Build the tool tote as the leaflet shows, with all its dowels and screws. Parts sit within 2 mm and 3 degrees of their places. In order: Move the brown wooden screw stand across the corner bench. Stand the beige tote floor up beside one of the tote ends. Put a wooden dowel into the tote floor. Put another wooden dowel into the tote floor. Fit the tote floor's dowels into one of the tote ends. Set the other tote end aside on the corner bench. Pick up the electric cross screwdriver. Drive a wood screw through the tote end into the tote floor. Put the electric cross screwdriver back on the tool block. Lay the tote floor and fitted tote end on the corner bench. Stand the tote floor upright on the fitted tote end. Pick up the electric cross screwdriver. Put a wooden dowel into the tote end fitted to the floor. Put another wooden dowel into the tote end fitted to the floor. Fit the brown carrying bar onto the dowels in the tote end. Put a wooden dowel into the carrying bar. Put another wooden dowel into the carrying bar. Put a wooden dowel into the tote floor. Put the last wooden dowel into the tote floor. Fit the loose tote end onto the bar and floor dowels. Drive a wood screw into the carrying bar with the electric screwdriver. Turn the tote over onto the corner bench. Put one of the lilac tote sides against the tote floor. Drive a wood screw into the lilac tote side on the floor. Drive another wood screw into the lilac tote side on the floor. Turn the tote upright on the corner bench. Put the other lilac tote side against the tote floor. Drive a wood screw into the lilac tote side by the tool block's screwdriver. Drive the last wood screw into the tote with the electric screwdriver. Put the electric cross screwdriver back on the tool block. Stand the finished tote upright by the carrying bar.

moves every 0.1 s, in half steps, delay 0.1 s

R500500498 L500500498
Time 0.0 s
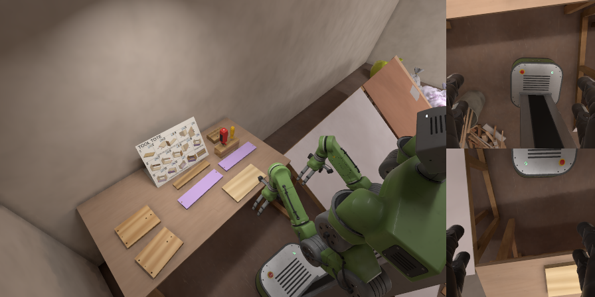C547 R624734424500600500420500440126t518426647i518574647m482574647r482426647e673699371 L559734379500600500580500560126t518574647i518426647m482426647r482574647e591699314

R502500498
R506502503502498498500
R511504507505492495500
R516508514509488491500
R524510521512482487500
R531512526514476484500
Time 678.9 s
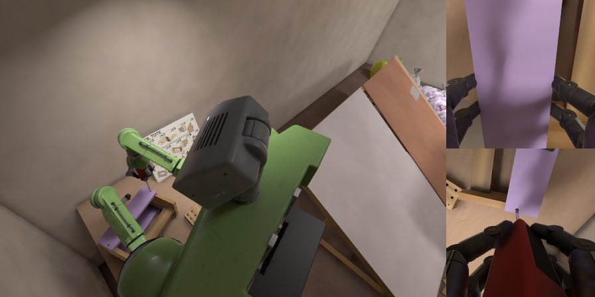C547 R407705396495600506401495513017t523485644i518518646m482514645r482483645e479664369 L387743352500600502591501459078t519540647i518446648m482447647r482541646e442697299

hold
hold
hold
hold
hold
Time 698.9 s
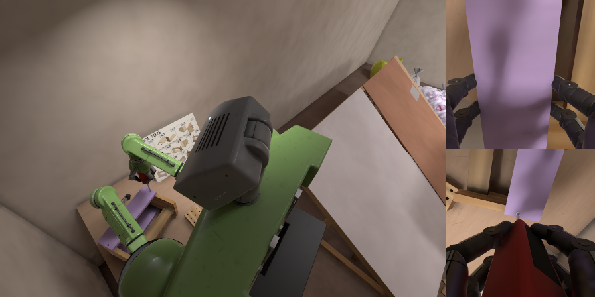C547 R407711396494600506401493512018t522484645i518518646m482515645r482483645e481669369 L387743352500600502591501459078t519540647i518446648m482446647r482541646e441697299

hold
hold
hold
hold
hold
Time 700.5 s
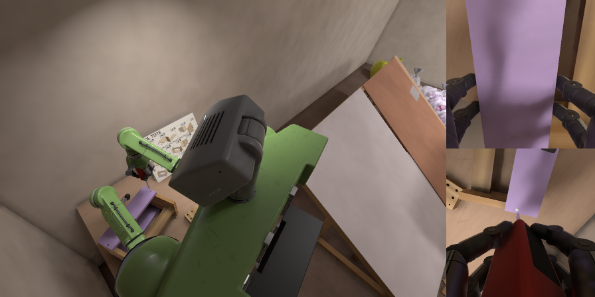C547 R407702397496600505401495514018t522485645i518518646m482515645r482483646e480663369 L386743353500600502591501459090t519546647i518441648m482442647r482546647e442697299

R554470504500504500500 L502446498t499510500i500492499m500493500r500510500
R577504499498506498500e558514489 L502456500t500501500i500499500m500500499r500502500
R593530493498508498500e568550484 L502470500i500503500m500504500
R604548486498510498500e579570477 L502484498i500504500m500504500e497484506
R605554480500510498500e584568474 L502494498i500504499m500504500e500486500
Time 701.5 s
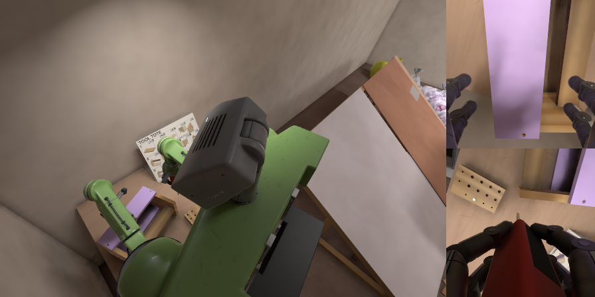C547 R445711392495600505403494525018t522485645i518518646m482515645r482483646e515680358 L387731352500600502591501459112t519563646i518435646m482437647r482563647e440693301

R594560469498510498500
R593562467498510498500
R589564464498510498500
R575556462500510498500
R557548464500508498500
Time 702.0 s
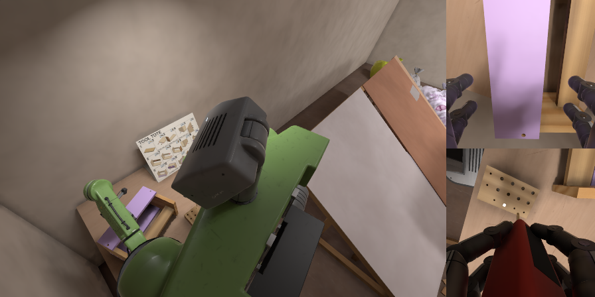C547 R471728384497600505406495535018t522485645i518518646m482515645r482483646e539688347 L387731352500600502591501459110t519563646i518437646m482437647r482563647e440693301

R534532472
R514520480498502498500
Re502522502
Re498522502
R500498498
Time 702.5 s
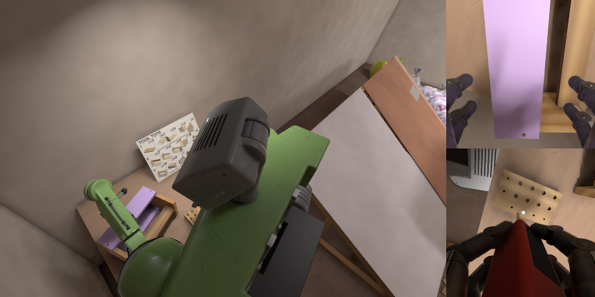C547 R479736378498600504408497539018t522485645i518518646m482515645r482483646e548691343 L387731352500600502591501459110t519563646i518437646m482437647r482563647e440693301

Re500512500
hold
R502496498m500455465
hold
hold
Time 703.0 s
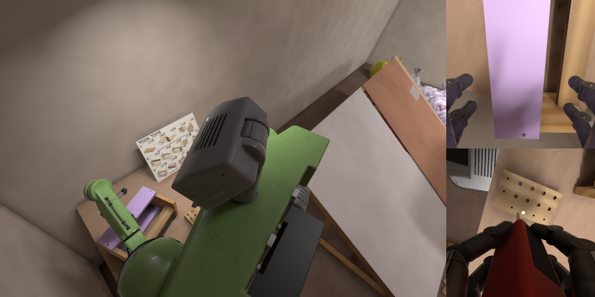C547 R479736378498600504408497539018t522485645i518518646m482515645r482483645e548692343 L387731352500600502591501459110t519563646i518437646m482437647r482563647e440693301

R496502502
R489506505
R487508507
R487506505502502502500
R492502503
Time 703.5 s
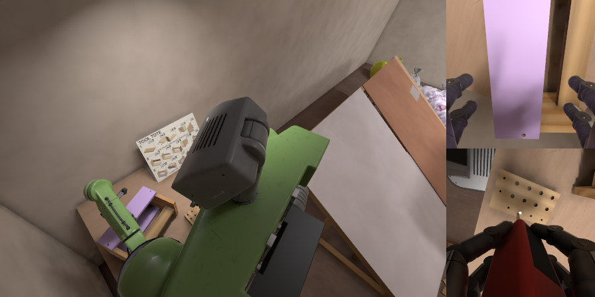C547 R477738379498600504408497539018t522485645i518518646m482515645r482483645e546693344 L387731352500600502591501459110t519563646i518437646m482437647r482563647e440693301

R498498500
R502496498500500500500
hold
hold
R504508500
R504516500498500498500
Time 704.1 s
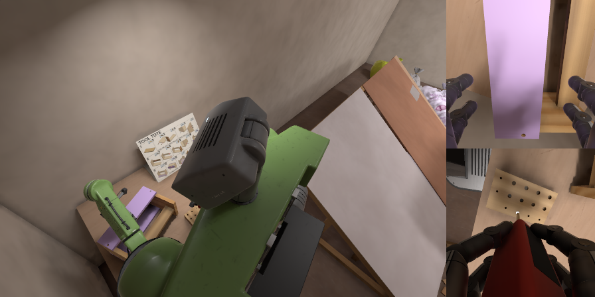C547 R476738379498600505408496539018t522485645i518518646m482515645r482483645e545693344 L387731352500600502591501459110t519563646i518437646m482437647r482563647e440693301

R504516500
R502510498
hold
hold
hold
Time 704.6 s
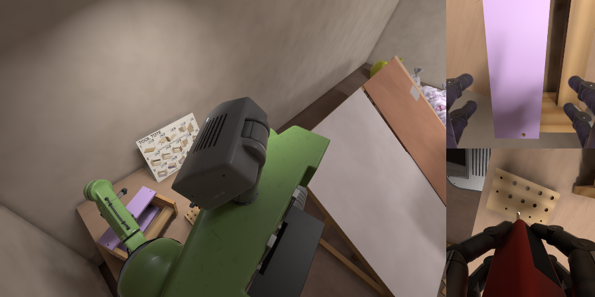C547 R476741379498600504408497539018t522485644i518518646m482515645r482483645e545694344 L387731352500600502591501459110t519563646i518437646m482437647r482563647e440693301

hold
R504496500
R506484501e498502502 Le500498500
R504468500
R502458498
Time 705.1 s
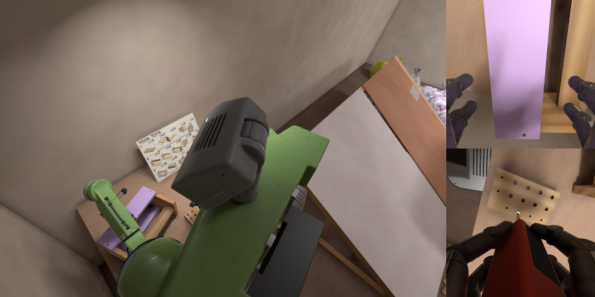C547 R476739380499600504408497539018t522485645i518518646m482515645r482483645e545694344 L387731352500600502591501459110t519563646i518437646m482437647r482563647e440693301

R500452496
R500452496
R500452498
R502458500
R502474500
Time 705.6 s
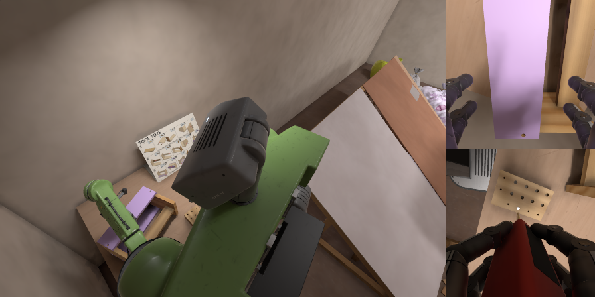C547 R476727380498600504408497539018t522485645i518518646m482515645r482483645e544689345 L387731352500600502591501459110t519563646i518437646m482437647r482563647e440692301

R502488498
hold
hold
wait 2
R500516496
R499534494
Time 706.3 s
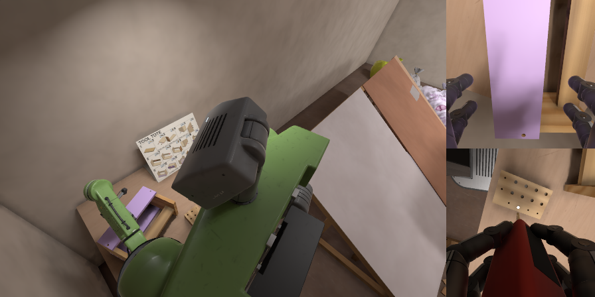C547 R477725380499600504408497539018t522485645i518518646m482515645r482483645e543687345 L387731352500600502591501459110t519563646i518437646m482437647r482563647e440692301

R497544494502498502500
R497544494
R500536496
R502526500500500500500
R504518502
